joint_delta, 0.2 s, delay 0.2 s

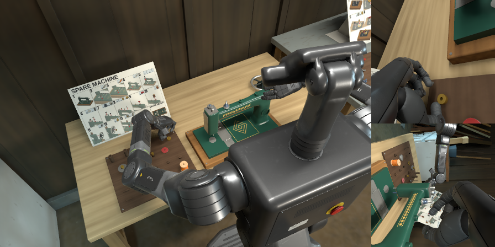R joints 8 62 -7 122 -74 53 85, 400 -213 281, 66 32 -68, -27 95 18, 10, tips 15 29 124, 15 64 125, 6 43 75, -10 40 66, -22 39 59. L joints 48 25 -49 53 77 -56 -52, 578 175 38, 0 0 -100, -52 85 0, 17, tips 17 -24 107, 17 -69 108, 6 -44 74, -10 -40 66, -21 -39 59. Torso joints 371. Base. Camera -245 318 1036, 64 -18 -75, -36 -93 -8

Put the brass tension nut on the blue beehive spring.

R500500500500500500500501t500500500i499501501m500500500r500500499l500500500 L498487503470504511475501t500500500i500500500m500500499r500500500l500500500 B500500500
